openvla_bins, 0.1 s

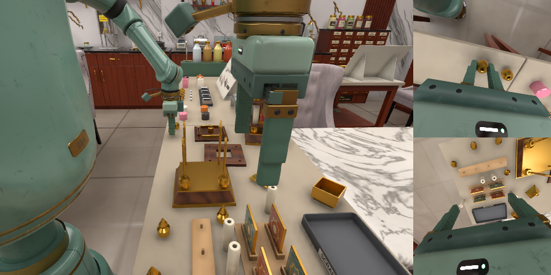R 56 8 275, -2 90 44, -7 -44 89, 110. L -130 -29 864, -2 90 44, -7 -44 89, 25. Base. Camera 386, 2 -90 -44

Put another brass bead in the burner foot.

128 128 128 128 128 128 255 129 119 121 128 128 128 44 128 128 128
